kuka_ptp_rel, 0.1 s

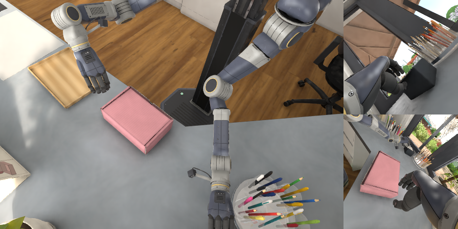R joints 38 61 -48 68 83 -92 -58, 558 -188 921, 1 8 -100, 23 97 8, 45, tips 15 17 125, 21 77 126, 4 77 126, -13 77 122, -28 79 109. L joints -18 36 71 57 -56 24 5, 671 444 829, 67 57 -48, -54 -8 -84, 25, tips 15 -26 124, 21 -66 126, 4 -67 126, -12 -67 122, -28 -69 109. Torso joints 531. Base. Camera 808 282 1554, -45 -26 -86, -65 75 11

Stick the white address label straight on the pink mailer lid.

R: GRIP(44.6)
L: PTP_REL {A1 0.05, A2 -0.09, A3 -0.21, A4 0.11, A5 -0.09, A6 -0.08, A7 0.17}
L: GRIP(17.3)
L: SET_thumb({thumb_x 0.0, thumb_y -1.2, thumb_z 0.0})
L: SET_index({index_x 0.0, index_y 2.7, index_z 0.1})
L: SET_middle({middle_x 0.0, middle_y 2.3, middle_z 0.0})
L: SET_ring({ring_x 0.0, ring_y 2.8, ring_z 0.1})
L: SET_little({little_x 0.0, little_y 2.4, little_z 0.0})
